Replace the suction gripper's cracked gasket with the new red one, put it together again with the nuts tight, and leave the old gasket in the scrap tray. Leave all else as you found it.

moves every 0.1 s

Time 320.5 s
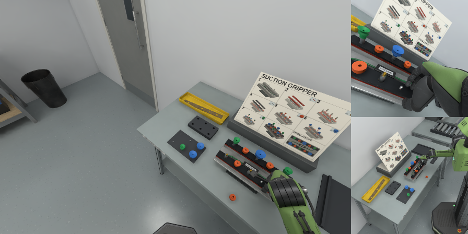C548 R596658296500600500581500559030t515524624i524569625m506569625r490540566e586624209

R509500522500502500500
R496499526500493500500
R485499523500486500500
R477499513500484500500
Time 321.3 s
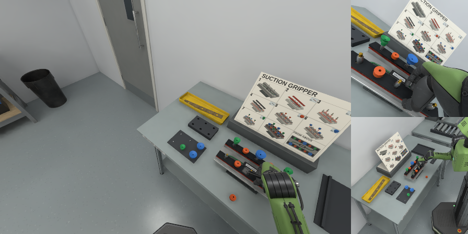C548 R589658302500600500568500574030t515524624i524569625m506569625r490540566e579629212

R516500476500512500500
R523501486500516500500
R525501499500516500500
R519500513500510500500
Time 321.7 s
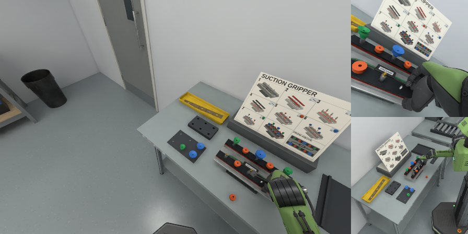C548 R596658296500600500581500559030t515524624i524569625m506569625r490540566e586625209

R510499522500502500500
R496499526500493500500
R485500523500486500500
R476500513500484500500
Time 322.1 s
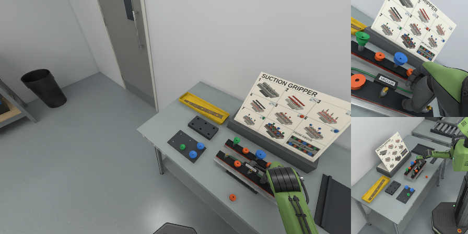C548 R596658305500600500577500564031t514523624i524569625m506569625r490540566e582628217

R475500501500486500500
R480499488500491500500
R490500478500498500500
R504500474501506500500
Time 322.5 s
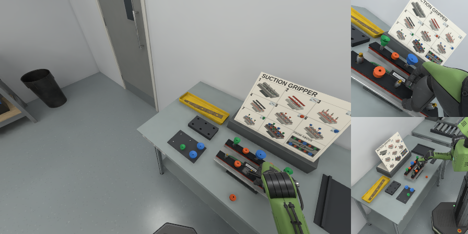C548 R589658302500600500568500573030t515524624i524569625m506569625r490540566e579629212

R515500476501512500500
R523501486500516500500
R525501499499516500500
R519500513499510500500
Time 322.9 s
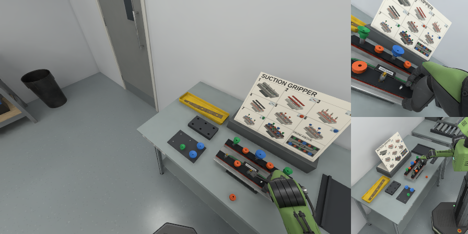C548 R596658296500600500581500559030t515524624i524569625m506569625r490540566e586624209

R510500523500502500500
R496499526500493500500
R485499523500487500500
R477499513500484500500
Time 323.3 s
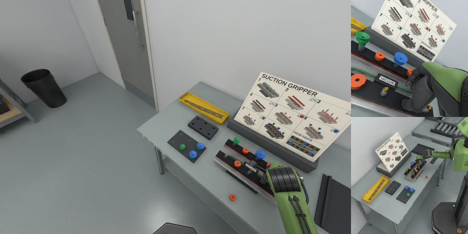C548 R596658305500600500577500564031t514523624i524569625m506569625r490540566e582628217

R475500501500486500500
R480500488500491500500
R489500478501497500500
R504500474501505500500
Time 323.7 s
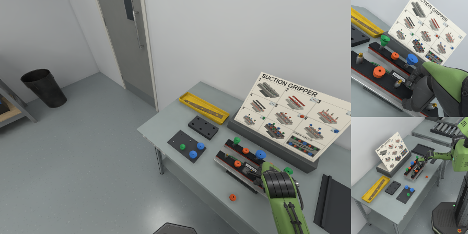C548 R589658302500600500568500574030t515524624i524569625m506569625r490540566e579629212

R516500476500512500500
R523501486499516500500
R523501499500515500500
R508501512500504500500
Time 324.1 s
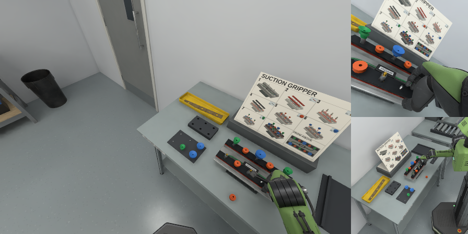C548 R596658296500600500580500560030t515524624i524569625m506569625r490540566e586624208

R492501518500492500500
R488500514500491500500
hold
R499499500500499500500
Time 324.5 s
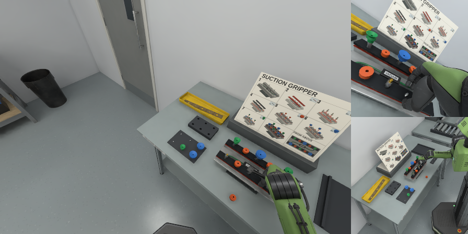C548 R594658301500600500575500566030t515524624i524569625m506569625r490540566e583627212

hold
R502500498500501500500
R508501491500507500500
R515501485500512500500
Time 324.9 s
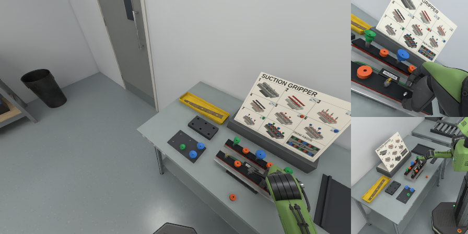C548 R595658299500600500577500563030t515524624i524569625m506569625r490540566e584626211

R515500497500509500500
R509500515500502500500
R496500525500493500500
R484500525499487500500
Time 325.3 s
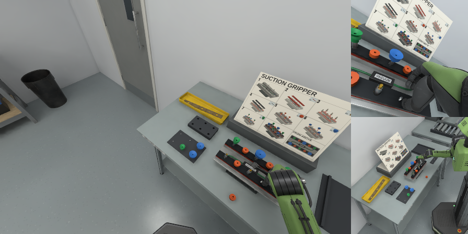C548 R598658303500600500580500560031t514523624i524569625m506569625r490540566e584627215

R476499514500484500500
R475499502501486500500t503503500
R481500487501491500500t501501500
R490500477500497500500
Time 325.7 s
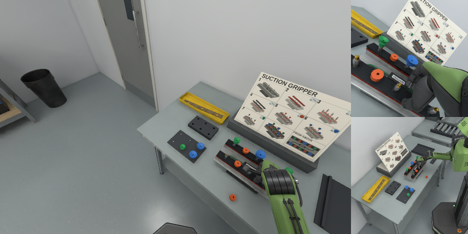C548 R589658304500600500568500574030t515524624i524569625m506569625r490540566e578630214

R503500474500505500500
R515500477500512500500
R523502486499516500500m500499500
R526501498499516500500
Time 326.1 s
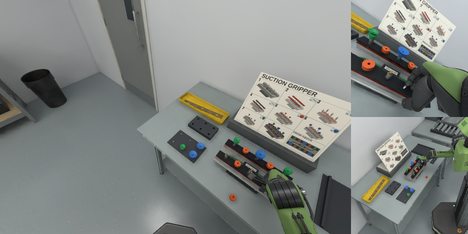C548 R594658296500600500577500564030t515524624i524570625m506569625r490540566e585625207

R520500513500510500500
R510499523500502500500
R495500526500493500500
R484500523500487500500
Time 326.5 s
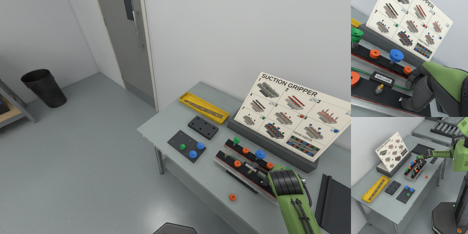C548 R598658303500600500580500560031t513524624i524569625m506569625r490540566e584627215

R476499513500485500500
R475500502500486500500
R481500488500491500500
R490500478501498500500
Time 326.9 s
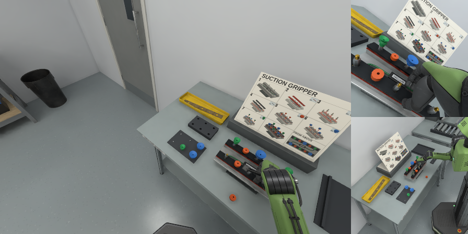C548 R589658304500600499568500574030t515524624i524569625m506569625r490540566e578630214

R504500474501506500500
R515500476500512500500
R523501486499516500500
R525501498500516500500
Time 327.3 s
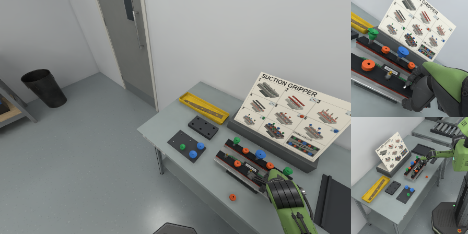C548 R594658296500600500577500564031t515524624i524570625m506569625r490540566e585625207

R520501512500510500500
R510500522500502500500
R496499526499493500500
R484499524500487500500
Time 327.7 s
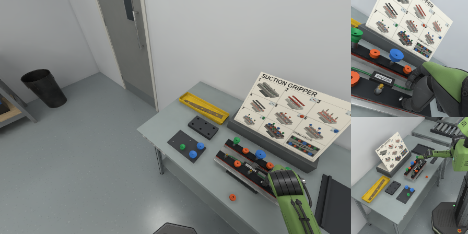C548 R598659302500600500580500560031t514523624i524569625m506569625r490540566e584627215

R476499514500484500500
R475500502500486500500
R481500488500491500500
R490500478501498500500
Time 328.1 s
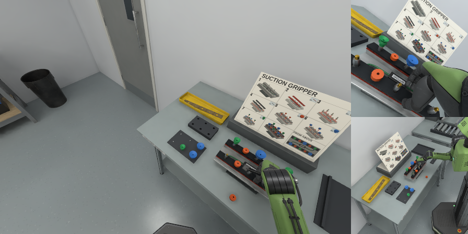C548 R589658304500600499568500574030t515524624i524569625m506569625r490540566e578630214

R504500473501505500500
R515500476500512500500
R523501486499516500500
R525501499499516500500
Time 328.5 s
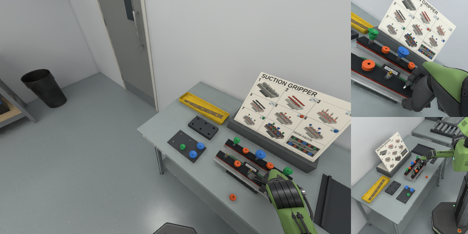C548 R594658296500600500577500564031t515524624i524570625m506569625r490540566e585625207

R520501513500510500500
R510500522500502500500
R496499525500493500500
R485499523500487500500
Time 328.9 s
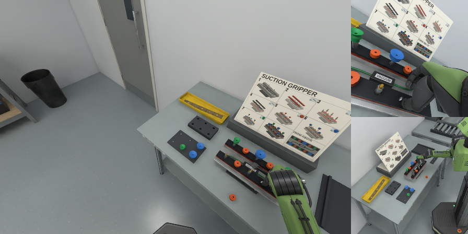C548 R598659303500600500580500560031t514523624i524569625m506569625r490540566e584627215

R477499514500485500500
R475500503500486500500
R480500488500491500500
R489500477501497500500
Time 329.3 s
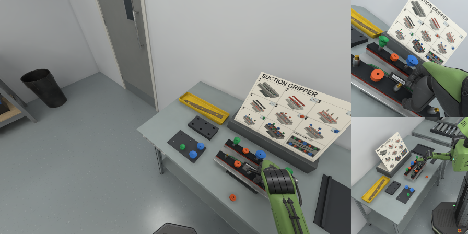C548 R589658304500600499568500574030t515524624i524569625m506569625r490540566e578630214

R504500473501505500500
R516500476500512500500
R524501486499516500500
R525501499499516500500
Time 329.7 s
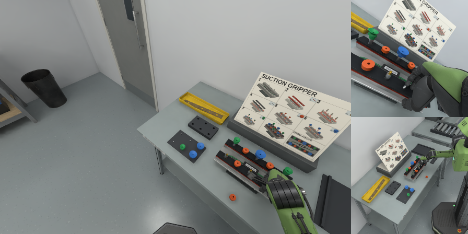C548 R594658296500600500577500564031t515524624i524570625m506569625r490540566e585625207

R519500513500510500500
R509500522500502500500
R496500525500493500500
R485499523500487500500
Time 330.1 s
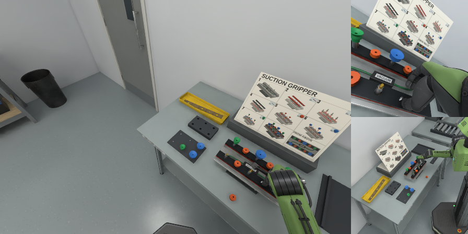C548 R598659303500600500580500560031t514523624i524569625m506569625r490540566e584627215

R477499514500485500500
R475500503500486500500
R480500488500491500500
R490500477501498500500
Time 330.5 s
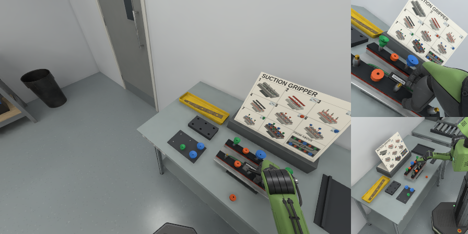C548 R589658304500600500568500574030t515524624i524569625m506569625r490540566e578630214

R504500473501506500500
R515500476500512500500
R523501486499516500500
R523501499499515500500
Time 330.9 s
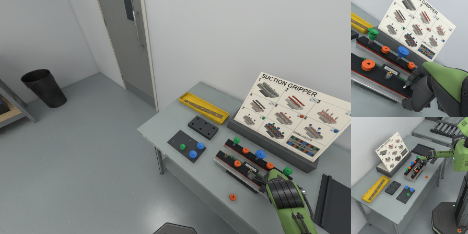C548 R594658295500600500577500564031t515524624i524570625m506569625r490540566e585625207

R509500512500504500500
R492499519500492500500
R488499514500491500500
hold
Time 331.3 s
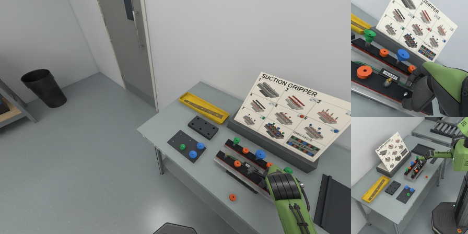C548 R594658301500600500576500566030t515524624i524569625m506569625r490540566e583627212

R499500500500499500500
hold
R500498500
R499487500500503500500
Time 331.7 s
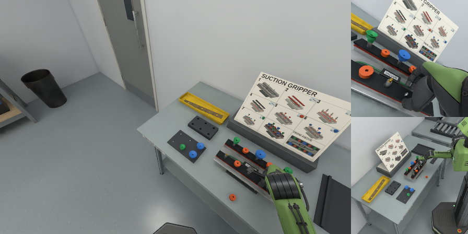C548 R593658301500600500575500566030t515524624i524569625m506569625r490540566e582628212

R500476500500507500500
R500468500500509500500
R500468500500508500500
R500479500500505500500
